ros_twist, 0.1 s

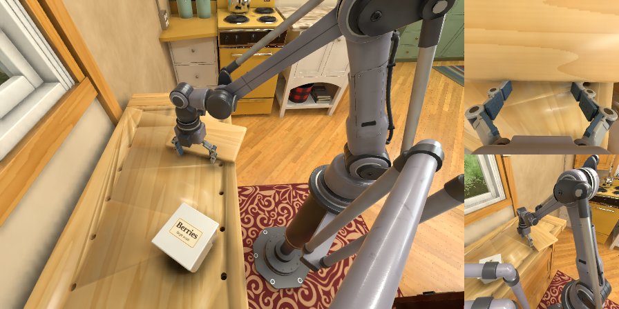R 407 201 7, 0 0 -100, -91 -42 0, 106. Camera 51 422 497, 43 -48 -76, -75 -66 0

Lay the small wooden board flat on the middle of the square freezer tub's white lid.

twist: {linear: {x: 0.045, y: -0.099, z: 0.000}, angular: {x: 0.02, y: 0.01, z: 0.10}}
gripper: {position: 0.106}
